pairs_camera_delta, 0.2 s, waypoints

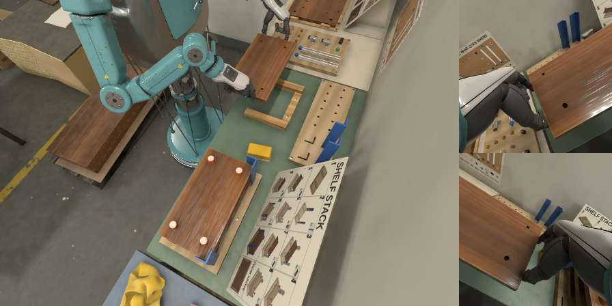R 39 -205 794, 17 25 95, 88 39 -26, 49, tips 9 4 124, 12 92 125, 6 43 72. L 176 -450 909, -4 63 78, -90 -36 25, 47, tips 9 -5 124, 12 -90 125, 6 -44 73. Base. Camera 808, -6 -45 -89

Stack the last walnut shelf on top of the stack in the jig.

R: position x=+2 y=-7 z=+0 rotation rx=+0.7 ry=+0.0 rz=-1.0 grip=+1 thumb thumb_x=+7 thumb_y=-1 thumb_z=+1 index index_x=+4 index_y=-1 index_z=+1 middle middle_x=+0 middle_y=+0 middle_z=+0 | L: position x=-5 y=+4 z=-5 rotation rx=-0.5 ry=+0.1 rz=+0.8 grip=-1 thumb thumb_x=+6 thumb_y=+0 thumb_z=+0 index index_x=+4 index_y=+2 index_z=+1 middle middle_x=+0 middle_y=+0 middle_z=+0 | base forward=+0 left=+0 turn_left=+0.0
